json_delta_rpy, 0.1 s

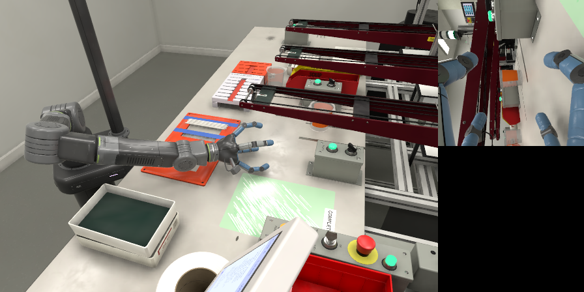R 445 564 73, 17 98 -10, -72 5 -69, 113, tips 0 -65 147, 64 0 147, 0 64 146, -64 0 147. Camera 1113 150 684, -73 29 -61, 41 91 -6

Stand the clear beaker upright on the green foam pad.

{"arm": {"position": {"x": -9.2, "y": 19.3, "z": -1.6}, "rotation": {"roll": 0.0, "pitch": -0.2, "yaw": -0.2}}}
